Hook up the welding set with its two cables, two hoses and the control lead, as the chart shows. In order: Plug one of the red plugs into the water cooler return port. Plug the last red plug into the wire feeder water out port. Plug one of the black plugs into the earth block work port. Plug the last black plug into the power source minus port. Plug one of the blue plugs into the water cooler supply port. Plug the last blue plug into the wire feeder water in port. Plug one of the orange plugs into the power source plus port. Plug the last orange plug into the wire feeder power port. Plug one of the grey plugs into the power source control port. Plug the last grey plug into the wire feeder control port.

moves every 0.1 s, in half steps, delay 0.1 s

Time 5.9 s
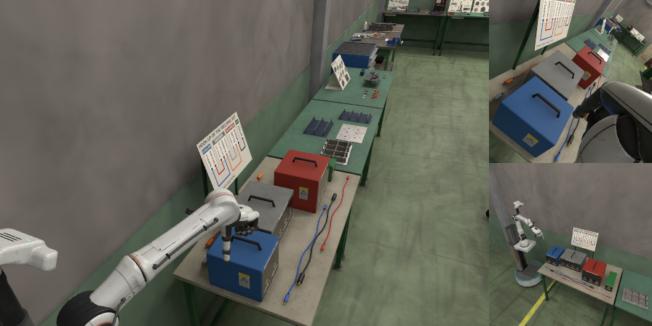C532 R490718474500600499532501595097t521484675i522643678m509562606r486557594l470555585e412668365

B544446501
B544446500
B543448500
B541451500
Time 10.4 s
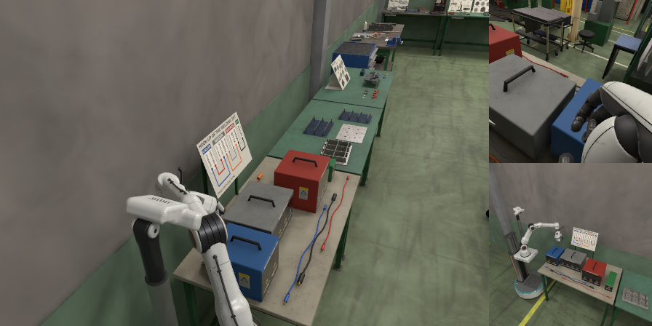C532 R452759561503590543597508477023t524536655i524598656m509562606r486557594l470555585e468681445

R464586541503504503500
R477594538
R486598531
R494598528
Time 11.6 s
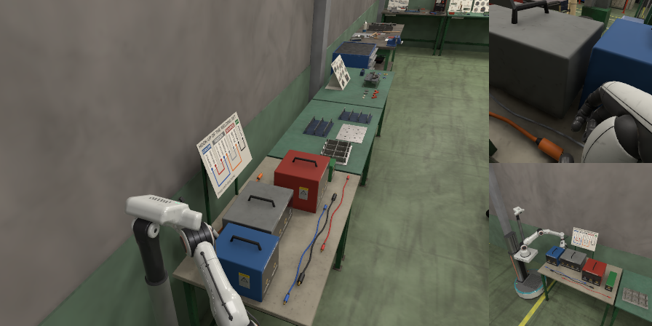C532 R443812577503590544596510474023t524536655i524598656m509562606r486557594l470555585e454710470

hold
hold
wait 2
R503496497
hold
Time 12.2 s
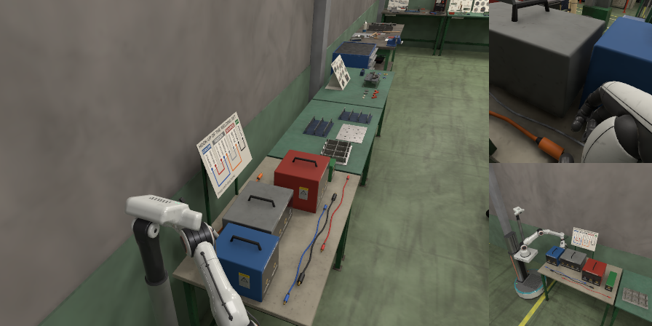C532 R444812577502590544596510474023t524536655i524598656m509562606r486557594l470555585e454711470

R502496496
hold
R502498496
hold
R502500501t500501500i500499500
R503506508499502497500t500505498i500495498m500500497r500500498l500500498
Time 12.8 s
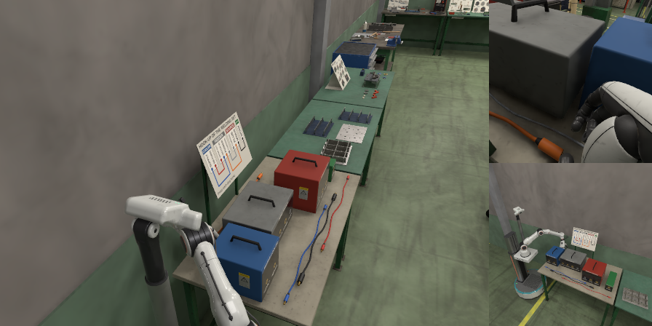C532 R444812577502590544596510474023t524536655i524598656m509562606r486557594l470555585e454710470

R507514518497506492500t500503500i500497500m500499500r499500500l500500499
R508522530497510488500t500504499i500496499m500500499r500500499
R508532530499510488500t501509498i501492497m500500496r500501497l501501497
R508540521500508491500t500499500i500499500m500500501r500500501l501500500
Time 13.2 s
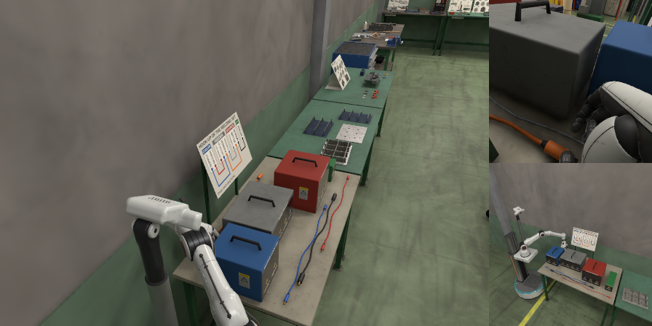C532 R445816582510590541595503469016t524540654i524593655m509562604r486557593l469556584e452720474

R506534511i500503502l500500501
R503522503
R502510501t500498501l500500501
hold
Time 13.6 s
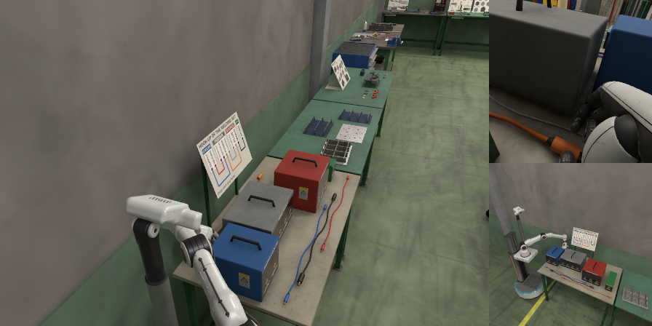C532 R446823584514590541594500467018t524539654i525594657m509561605r486557594l469556584e451732478

Ri499500500
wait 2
R501500498
R501506498501500498500
R502508496
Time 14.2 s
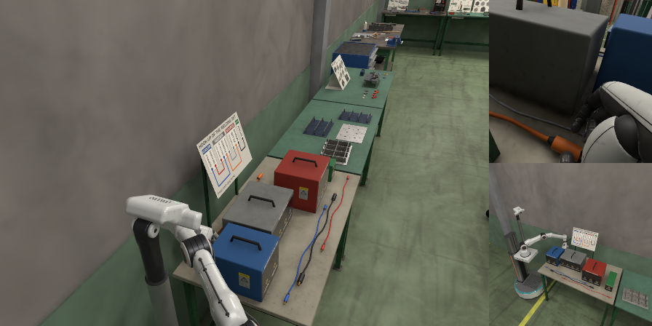C532 R446823585514590541594501467018t524538655i524595657m509561605r486557594l470556585e451733478

R500510496
R501508498
R501510498
R502508496
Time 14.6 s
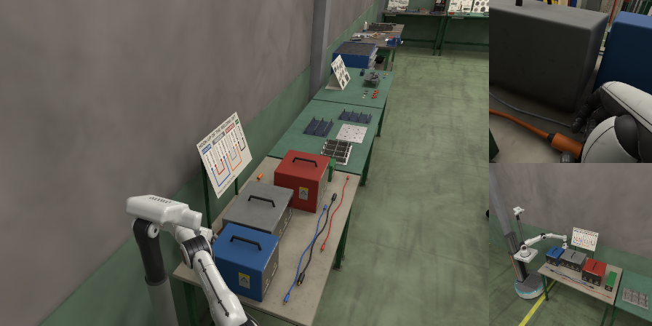C532 R446826585515590541594500467018t524538655i524595657m509561605r486557594l470556585e450735479

R502508496
R501508498
R501508498
R501508498
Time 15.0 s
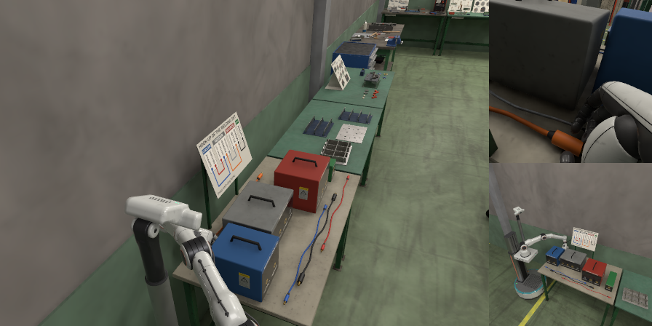C532 R446828585515590541594500467018t524538655i524595657m509561605r486557594l470556585e450736479

R501508498
R502508496
R503508497
R503512499
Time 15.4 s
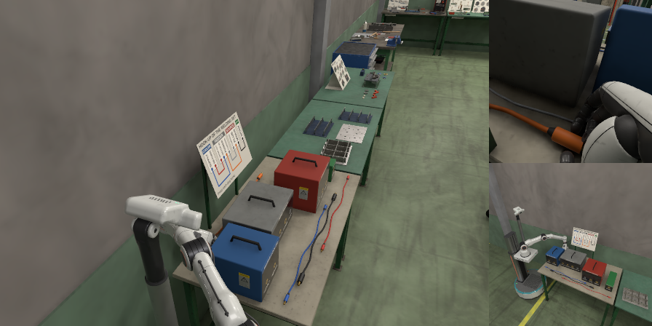C532 R446830585515590542594500467018t524538655i524594656m509561605r486557594l470556585e450737479

R501498498
Ri500500501
hold
hold
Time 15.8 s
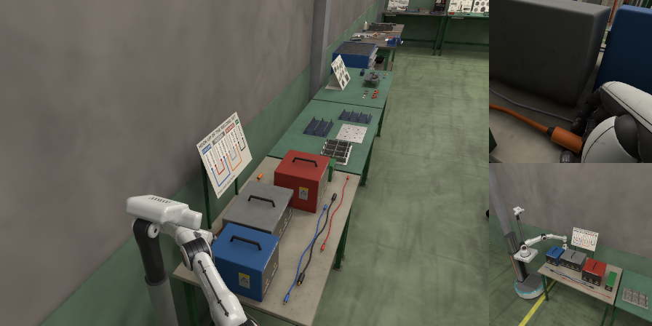C532 R446830585515590541594499467018t524539654i524595656m509561605r486557594l470556585e450738479

hold
Rr500501500
hold
hold
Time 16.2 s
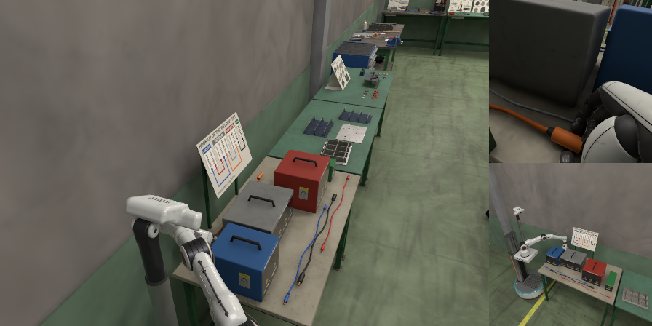C532 R446830585515590541594499467018t524538654i524594656m509561605r486557594l470556585e450738479

Rt500502500i500498500
Rt500505500i500495500
hold
R501500498i500495500
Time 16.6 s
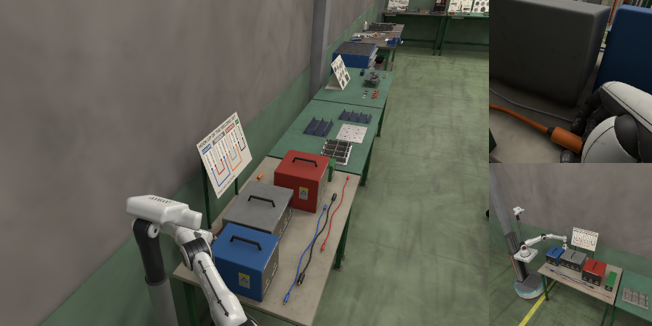C532 R446830585515590541594499467015t524541655i524593656m509561605r486557594l470556585e450738479

Rt500502500i500495500
Ri501495500
Rt500502500i501495500
Rt500498500i500499500
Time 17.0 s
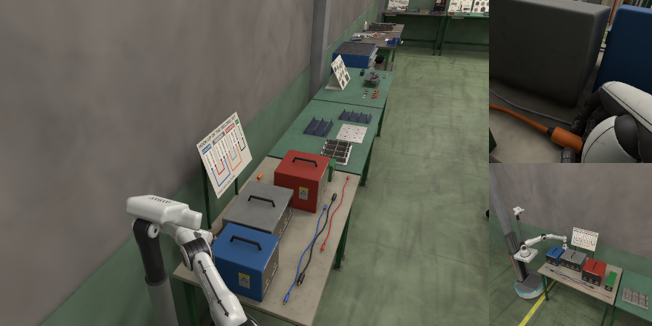C532 R446830585515590541594499467009t524544655i525588657m509561605r486557594l470556585e450738479

Rt501506498i501493497m500501498r500500498l501500499
Rt502514494i503486493m500500496r500500496l501500496
Rt503522490i504479489m500500495r500500496
R501496498m500500495r500500496l501501496
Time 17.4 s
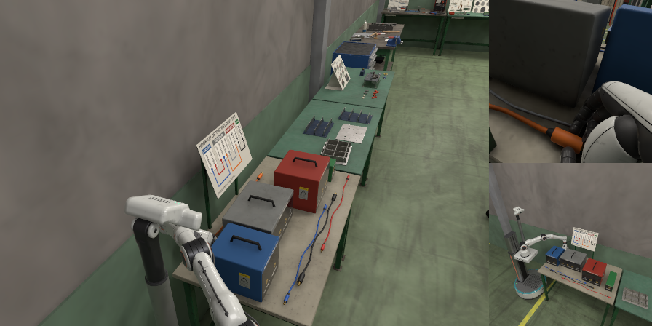C532 R446831585515590541594499467007t524546654i526586656m509562603r486557592l470556583e450738479

R501492498m500500495r500500496l501501496
R501488498m500500496r500500496
R501486498m500500496r500501496l500501497
R502488496i503480490m500500496r500501496l500501497
